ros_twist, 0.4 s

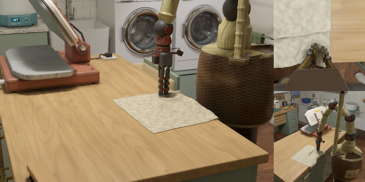R 278 318 929, 0 0 -100, 71 -71 0, 14. Camera -306 1965 1505, 37 -87 -32, -92 -40 0

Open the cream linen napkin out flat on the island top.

twist: {linear: {x: 0.000, y: -0.002, z: -0.003}, angular: {x: 0.00, y: 0.00, z: 0.00}}
gripper: {position: 0.014}
